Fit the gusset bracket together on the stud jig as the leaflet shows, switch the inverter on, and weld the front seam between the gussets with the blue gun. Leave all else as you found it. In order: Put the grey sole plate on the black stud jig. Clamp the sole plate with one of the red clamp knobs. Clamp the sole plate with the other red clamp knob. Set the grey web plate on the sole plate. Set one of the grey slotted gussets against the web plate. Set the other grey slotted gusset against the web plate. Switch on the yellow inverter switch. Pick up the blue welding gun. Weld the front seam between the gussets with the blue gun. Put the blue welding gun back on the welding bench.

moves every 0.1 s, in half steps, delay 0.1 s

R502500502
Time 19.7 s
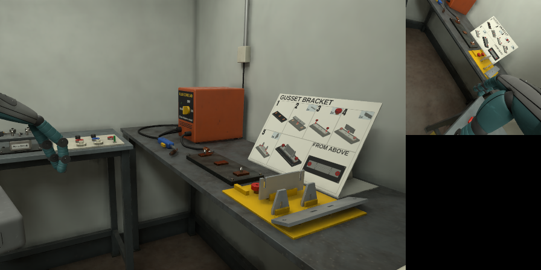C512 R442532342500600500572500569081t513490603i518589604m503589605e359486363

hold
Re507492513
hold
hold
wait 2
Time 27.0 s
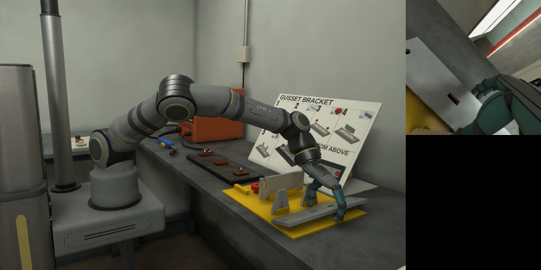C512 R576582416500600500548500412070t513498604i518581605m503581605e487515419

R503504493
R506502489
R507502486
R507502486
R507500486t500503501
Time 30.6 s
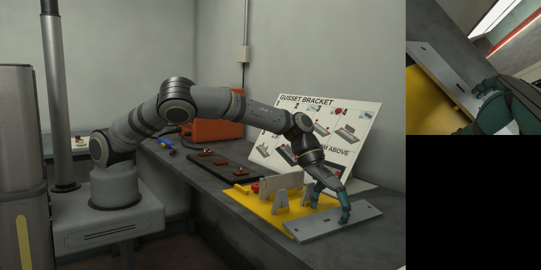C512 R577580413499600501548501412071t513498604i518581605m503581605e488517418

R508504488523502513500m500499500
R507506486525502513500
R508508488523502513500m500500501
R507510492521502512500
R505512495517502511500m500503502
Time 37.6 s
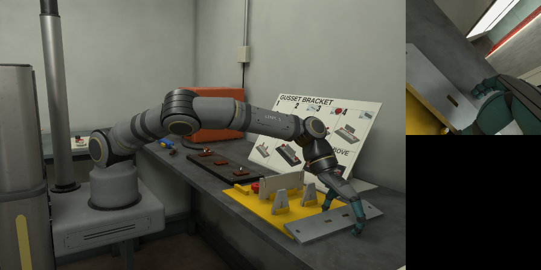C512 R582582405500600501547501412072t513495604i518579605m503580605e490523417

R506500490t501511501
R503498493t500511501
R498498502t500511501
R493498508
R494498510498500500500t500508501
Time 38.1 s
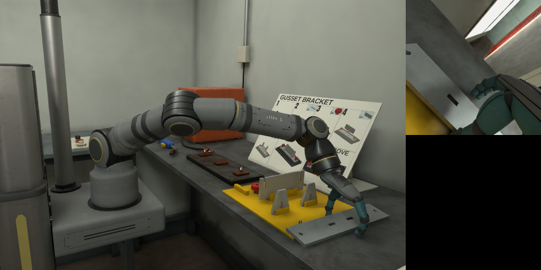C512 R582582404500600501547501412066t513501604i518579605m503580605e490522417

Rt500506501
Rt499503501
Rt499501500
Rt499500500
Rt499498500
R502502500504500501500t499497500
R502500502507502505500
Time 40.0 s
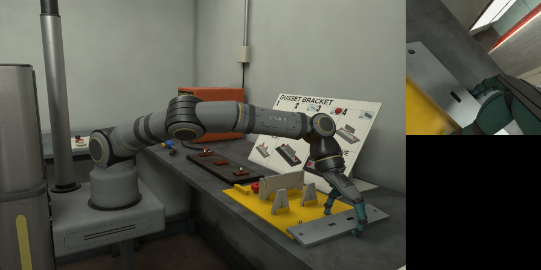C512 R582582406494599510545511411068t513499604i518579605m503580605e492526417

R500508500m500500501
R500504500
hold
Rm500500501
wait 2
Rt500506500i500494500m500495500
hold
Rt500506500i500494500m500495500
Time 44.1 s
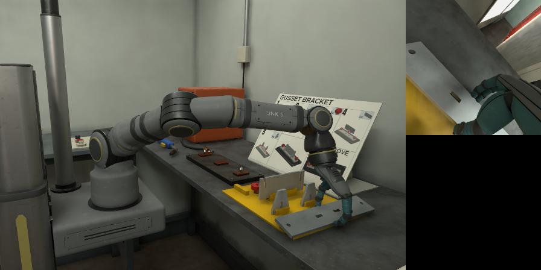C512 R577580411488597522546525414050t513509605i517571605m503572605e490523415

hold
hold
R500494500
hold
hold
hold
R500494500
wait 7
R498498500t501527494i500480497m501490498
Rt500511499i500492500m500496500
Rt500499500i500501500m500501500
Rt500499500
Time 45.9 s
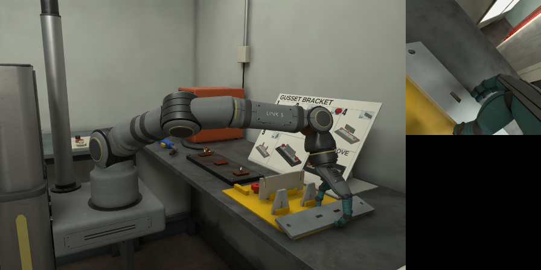C512 R577580411488597522545525414051t513508605i518571605m504572605e490523415

Rt500498500i500501500m500502500
Rt500498500i500502500m500502500
R500500502t500495500i500505500m500505500
Rt500493500i500508500m500507500
Rt500495500i500505500m500504500
Rt500498500i500501500m500500499
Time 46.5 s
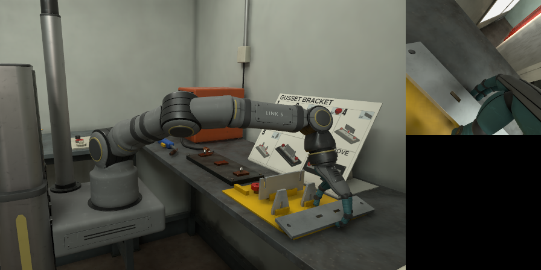C512 R577580411488597522545525414066t513501605i518580605m503579606e490523415

Ri500497500m500498500
Rt500501500
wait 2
R498508502502500502500
R497516503505502503500
R497516503
hold
R498510502
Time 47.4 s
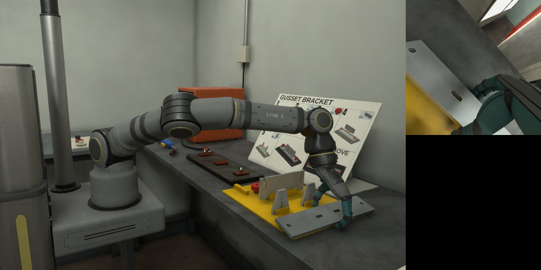C512 R576581412488596523545526414065t513501605i518578605m504578605e490524415

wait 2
Rt500504500i500495500m500495500
hold
Rt500504500i500495500m500495500
Rt500504500i500494500m500495500
Rt500504500i500494500m500495500
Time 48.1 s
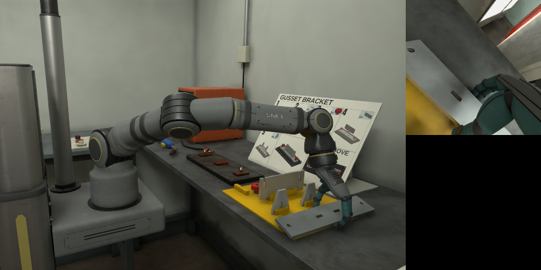C512 R576581411488597523545526414056t513505605i518575605m504573605e490524415

Rt500504500i500494500m499500500
Rt500499500i500494501m500501500
Rt500506500m500497500
Rt501519498i499487499m500492499
Rt502531494i499480497m500488498
Rt502533493i499478496m500488498
Rt503534492i499477496m500486498
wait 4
R499496504498500500500
R499486504494500499500
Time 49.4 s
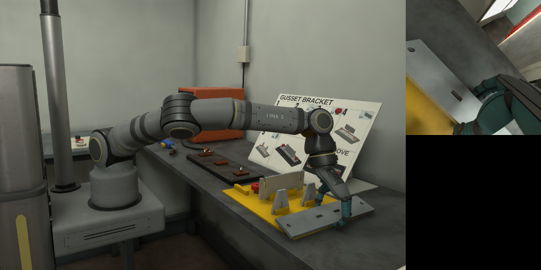C512 R576581411488596523545527415050t513508605i518570605m503571605e490524415

R499468506489500496500
R499450506486500491500
R499430504481500488500
R495414505477500487500
R487408513474496485500t501533492m501486497
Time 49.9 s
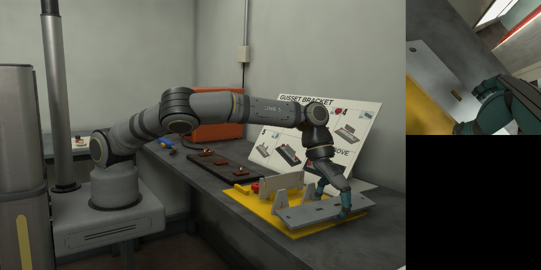C512 R576574412492599515546517413050t513508605i517571605m503571606e487518416

R477408527474488485500
R460430543481478488500
R449456558490470494500
R441478566498464498500
R438490571500462500500
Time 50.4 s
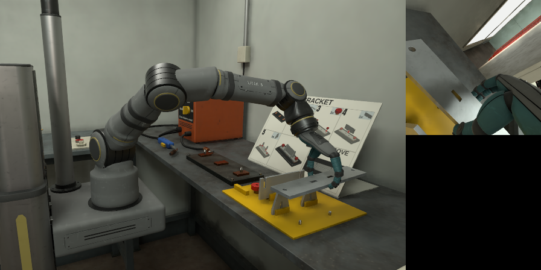C512 R570560419500600500557500418050t513508605i517570605m504571606e476505417

R440492571500462500500
R439492569500462500500
R441490568500462502500
R441490568500462502500
R442490570500462502500
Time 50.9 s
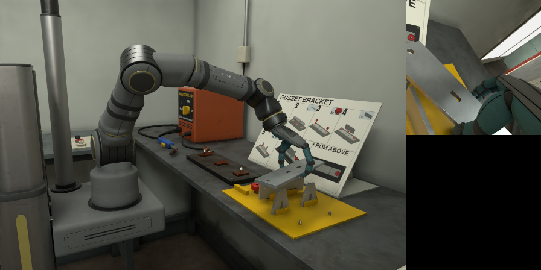C512 R558560433500600500578500437050t513508605i517570605m504571606e463497418

R444492570502462500500e452484494
R444492572502462500500e459492489
R446494571502462502500e466498483
R449494575500462502500e474502483
R452496578500462502500e482506483
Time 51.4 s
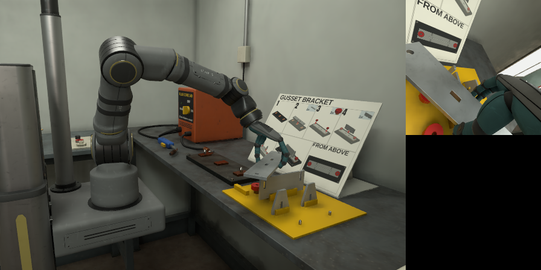C512 R546560448500600500592500460050t513508605i517570605m504571606e454495416

R454498582502462500500e490508484
R455498584502462500500e497508486
R459500585502462500500e504506491
R462502588500460500500e512504497
R465504592500460502500e520504506
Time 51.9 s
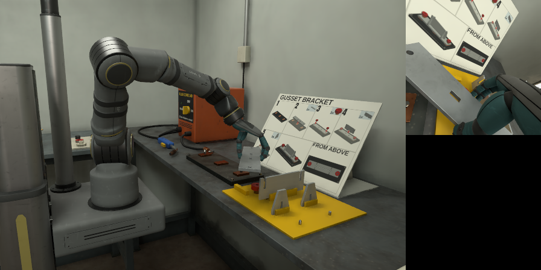C512 R536560466500600500599500487050t513508605i517570605m504571606e454496414

R466502596500462502500e525502511
R463504594502462502500e525500513
R461504593502462500500e526500515
R460506591502462500500e526498517
R462506588500462500500e527500523
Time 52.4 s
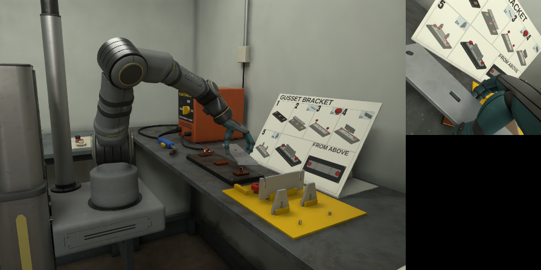C512 R528563485500600500599500516050t513508605i517570605m504571606e459495417

R466508587500464500500e529498529
R469510583502466500500e530498532
R474516575502470500500e526494535
R477522562503476497500e520492535
R484526547502482498500e514492534
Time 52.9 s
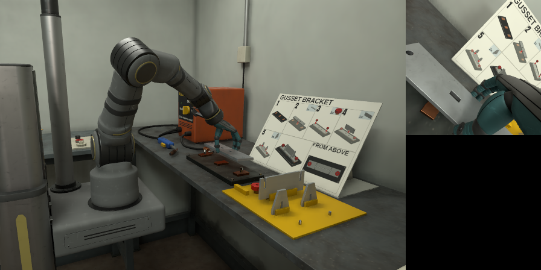C512 R521566503500600500592500539050t513508605i517570605m504571606e464494424

R487524536503488497500e511494530
R493518526502492500500e508496525
R496510517502494500500e506498517
R498502511e502500510
Re501500504
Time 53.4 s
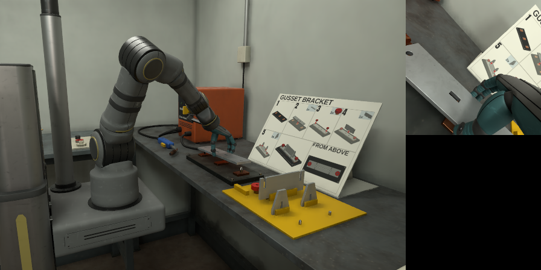C512 R519572510501600501588498547050t513508605i517570605m504571606e466493430

R500496500
hold
hold
R500494498502500500500
R500494498502500502500
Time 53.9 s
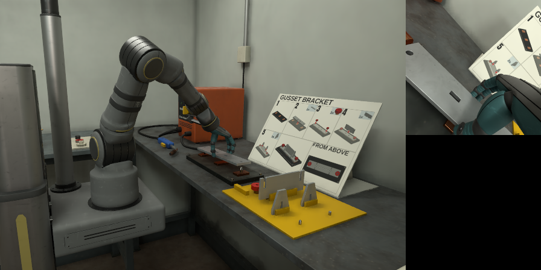C512 R519572510501600501588498547050t513508605i517570605m504571606e466493430

R499494496505500503500
R501494494505500505500
hold
R501494496505500503500
hold
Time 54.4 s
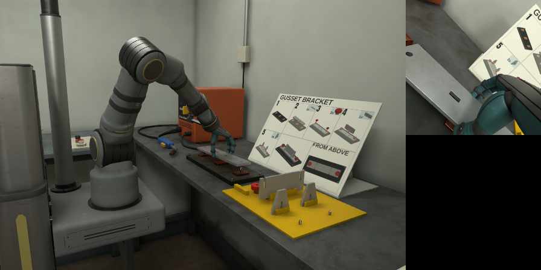C512 R519572509499600504588499547050t513508605i517570605m504571606e466494428

hold
hold
hold
R500496500
R502498498498500500500t501533492i500477496
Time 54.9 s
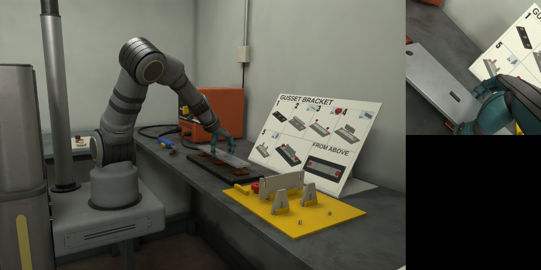C512 R519572509499600506588498547050t513508605i517570605m504571606e466494427

hold
R502498498
R502498498498500500500
R500502500
R500504500
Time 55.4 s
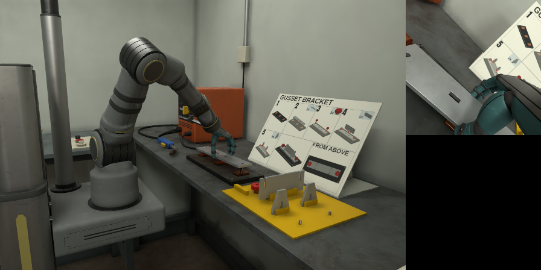C512 R519573509498600504588499547050t511508605i518570605m504571606e467494428

R500504502
R502508500e505502505
R502512498e505502505
R502516498t504534492i500478496m499487497e504500507
R502496500
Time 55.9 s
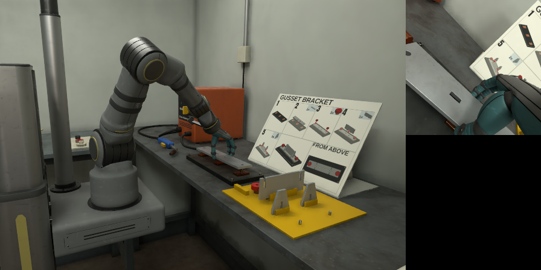C512 R519574509499600504588499547050t511507605i518569605m504570605e467494429

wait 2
R500496500
hold
Rt505535492
hold
R500496498
R502498498
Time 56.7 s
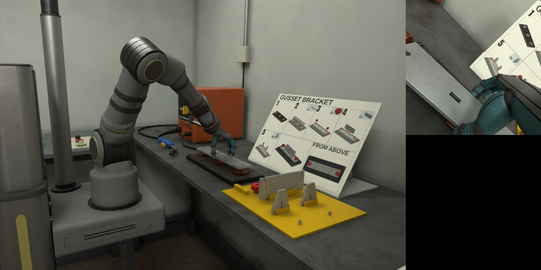C512 R519574509498600504588499547050t511507605i519569605m503570605e467494428

hold
R503498495
hold
R503498497
R502500502
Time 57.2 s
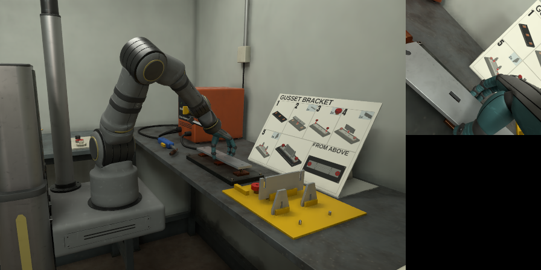C512 R519574508498600504588499547050t512507605i519569605m503570605e467494428

R503498503
hold
R500498500
Rt505535492i498479496
hold
